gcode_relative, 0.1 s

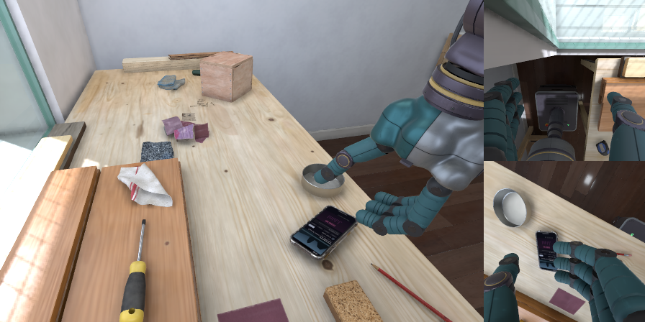R -27 -615 112, 6 -13 -99, -45 88 -15, 86, tips 0 -126 230, 37 -11 215, 0 -11 215, -37 -11 215. L 647 -91 237, 0 0 -100, 0 -100 0, 202, tips 0 120 232, 37 -117 234, 0 -117 234, -37 -117 234. Camera 317 -334 480, -22 -79 -58, -97 26 2

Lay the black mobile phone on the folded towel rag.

T1 G91 G1 X-0.1 Y0.3 Z1.9 A0.0 B0.0 C0.0 S85.7
T2 G91 G1 X0.0 Y0.1 Z0.0
